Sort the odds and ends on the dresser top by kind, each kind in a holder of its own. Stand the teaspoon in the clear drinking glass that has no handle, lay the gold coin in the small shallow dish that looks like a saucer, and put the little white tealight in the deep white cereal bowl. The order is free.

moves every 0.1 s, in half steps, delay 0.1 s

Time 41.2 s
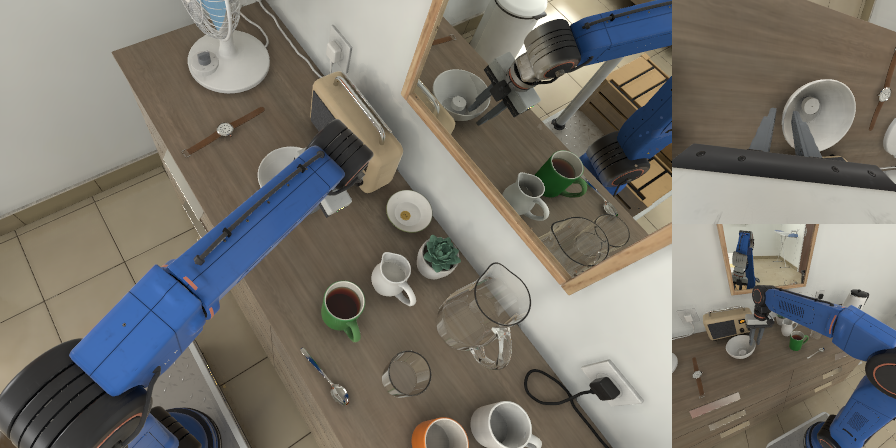C565 R505725363488597520449476583029

hold
R500496500
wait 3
R498498499500500500484
hold
hold
R498496501
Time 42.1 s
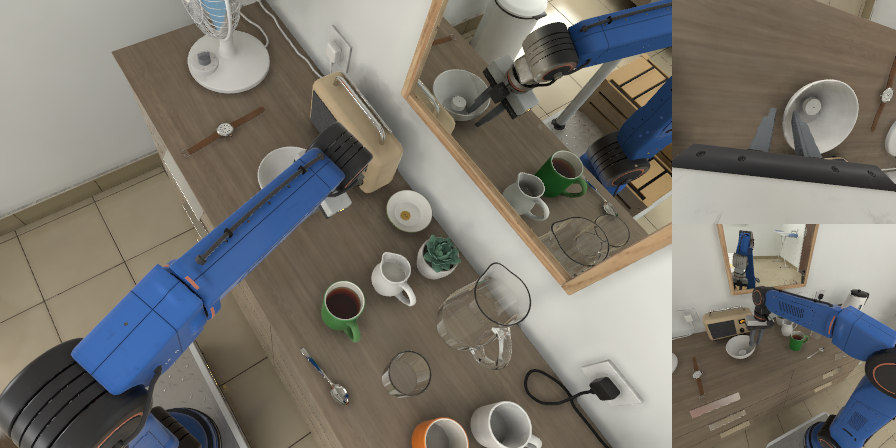C565 R505726363488597520449476583024

R498496501500500500487
hold
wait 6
R499494498
R499492498
R499490496
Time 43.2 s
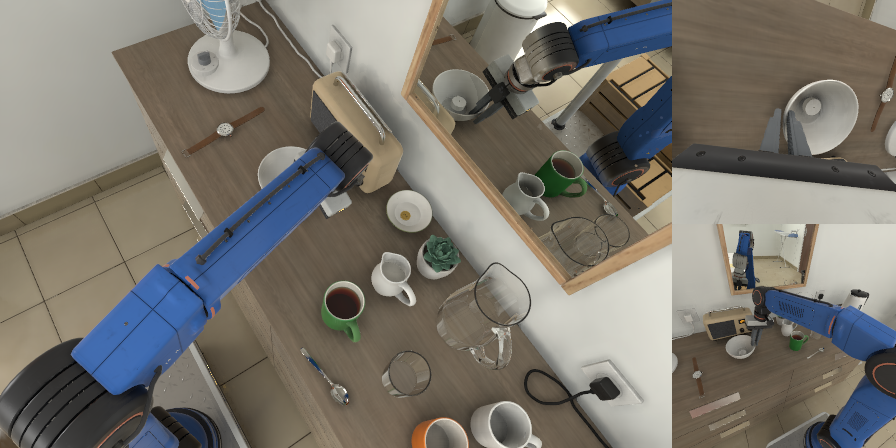C565 R506726362488597520449476583012

R497488497
R497486497
R499486496
hold
hold
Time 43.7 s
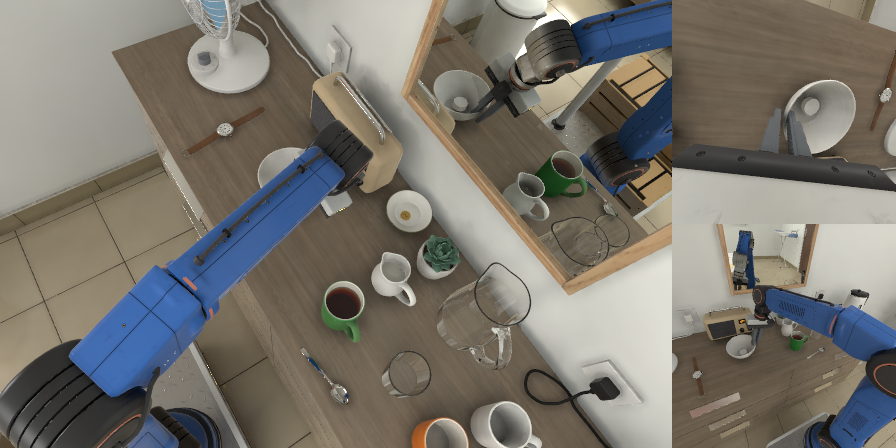C565 R506724362488597520449477583011

R498492501
hold
hold
hold
R498494494
R496494487
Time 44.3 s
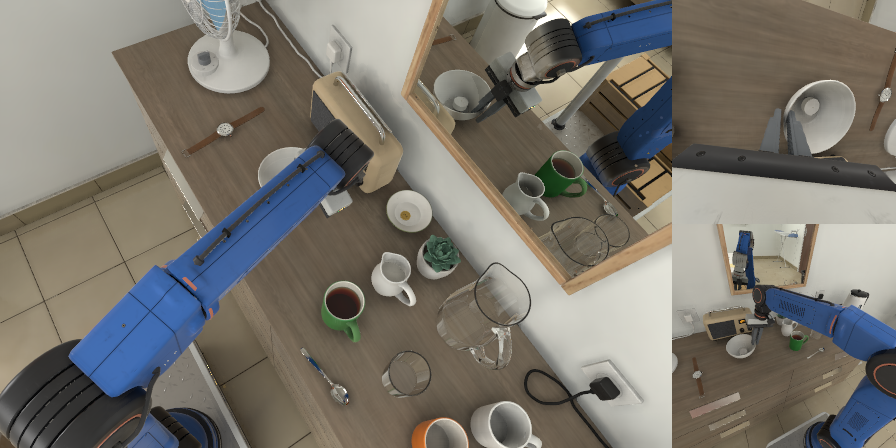C565 R506724362488597520449477583011

R496492478
R495492470
R495492462
R495492456
R495492454
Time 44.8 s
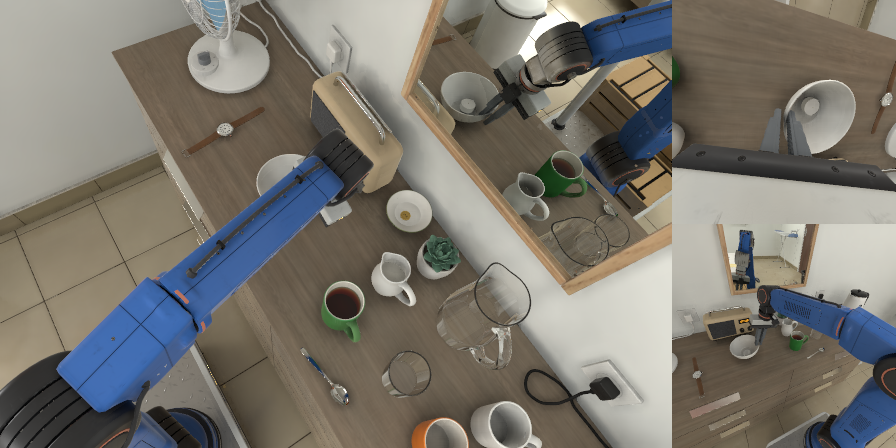C565 R505723356488597520449477583011

R495494454
R495496456
R493494456
R493494454
R494492452
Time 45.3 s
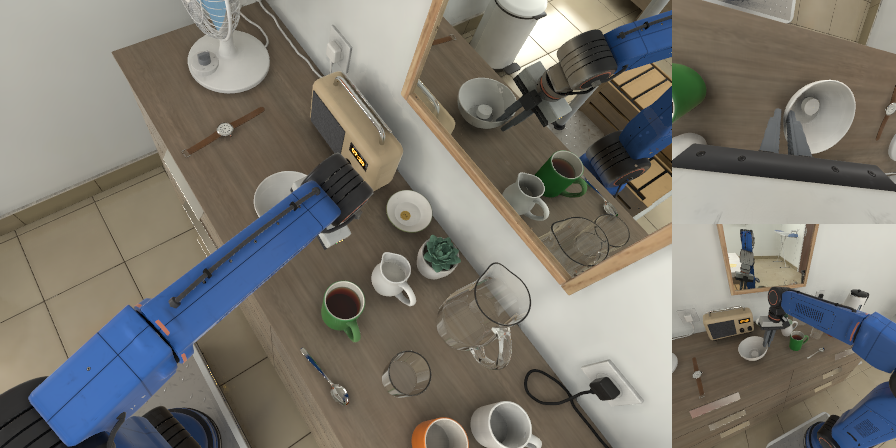C565 R504723344488597520449477583011

R496494451
R496496451
R494496452
R495496454
R496496457
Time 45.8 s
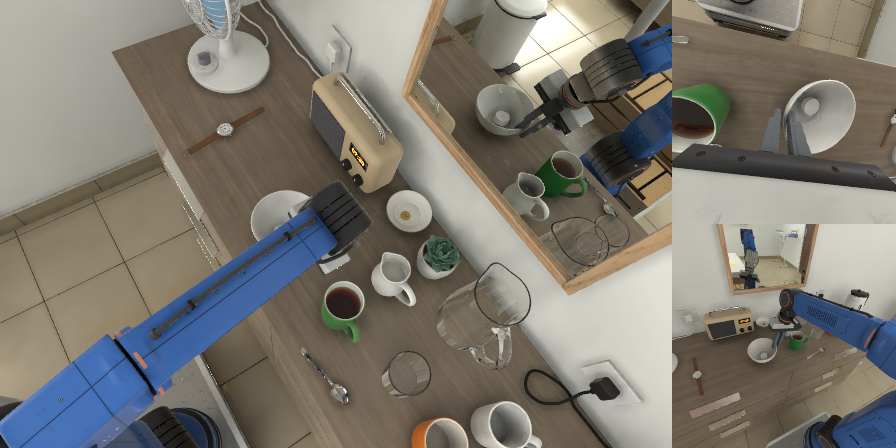C565 R503723332488597520449477583011

R495496462
R495500470
R494504481
R497506488
R498506492
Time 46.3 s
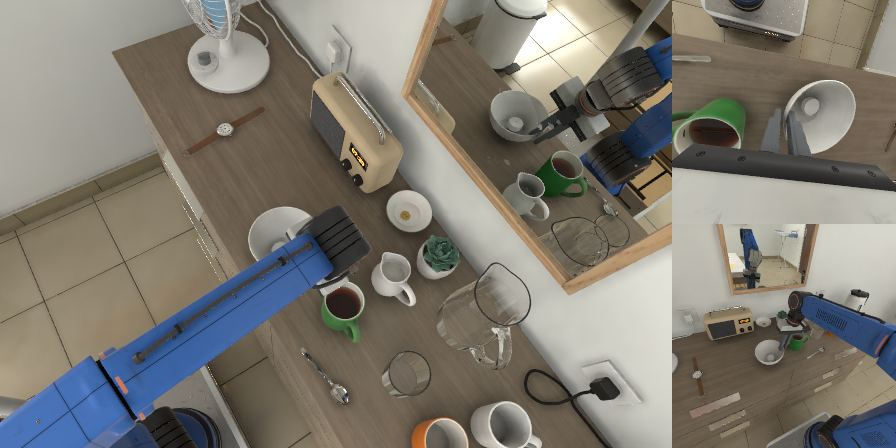C565 R503724324488597520449477583011

R498504494500498500500
hold
hold
R496500499498500499518
hold
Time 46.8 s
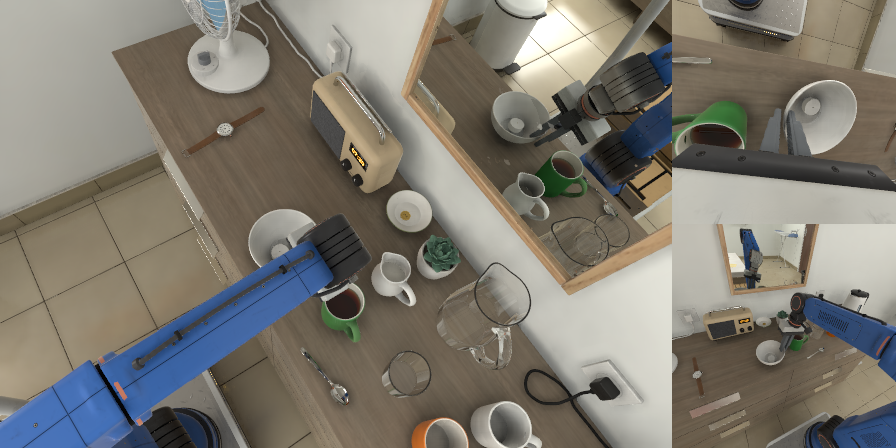C565 R503725323487597522449475583012

R498498501498498499500
R498498501
hold
hold
hold
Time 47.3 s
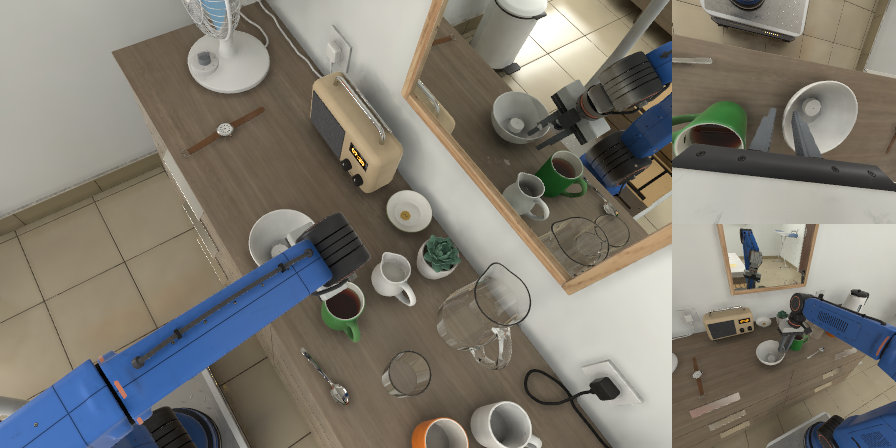C565 R502726323488597521449476583030

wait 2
R500492500
R499484498
R501474496
R502468493
R502462493
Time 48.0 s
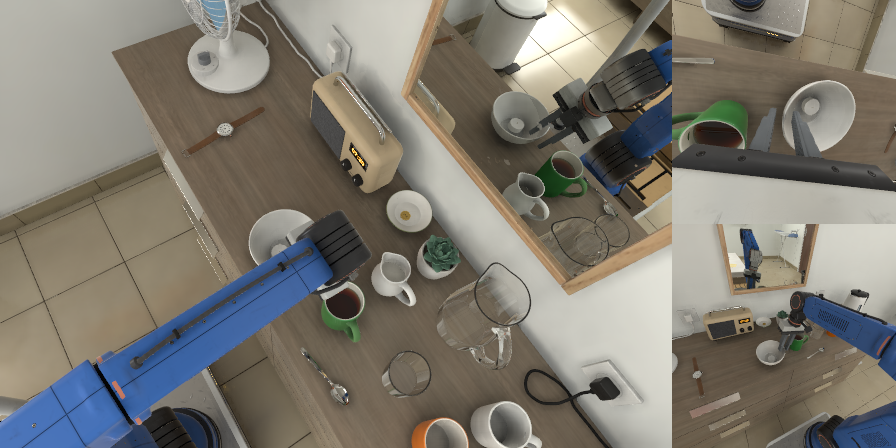C565 R503723322488597521449476582030

R502458491
R503460491
R502468493
R501478498
R499486498
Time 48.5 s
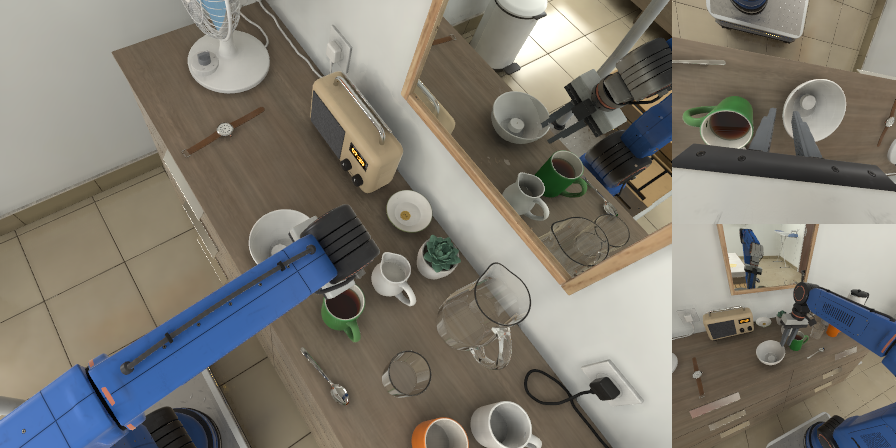C565 R504715320488597521449476582030

hold
hold
R498496501
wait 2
R495494497498496501500
R492492494498490499500
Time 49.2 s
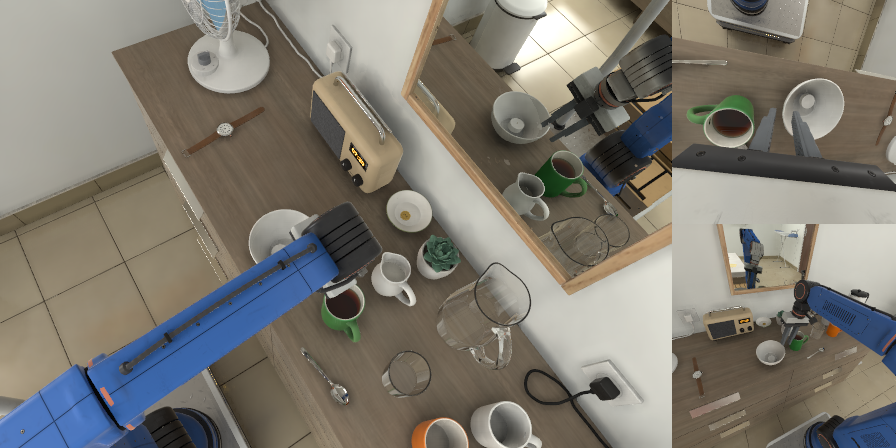C565 R504713320488597520449476582030

R489492491495484497500
R486490488493478496500
R485490484491470497500
R484490480489466497500
R485490477489464497500
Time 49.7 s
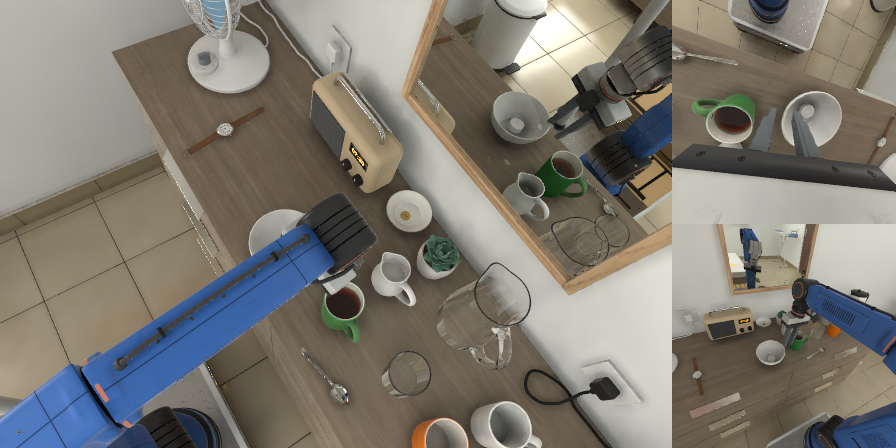C565 R501712317487598512433482572030

R487492477489464497500
R487492477488464495500
R489494478488466495500
R489494478488464495500
R491498476489464497500
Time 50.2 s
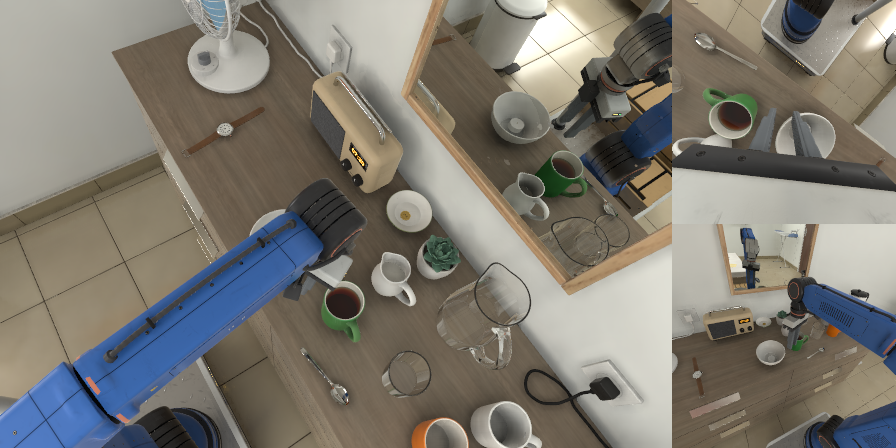C565 R499710311489599499414491550030

R491498476489464497500
R492500473488466495500
R493502471488464495500
R495504468488464495500
R497508468489464497500
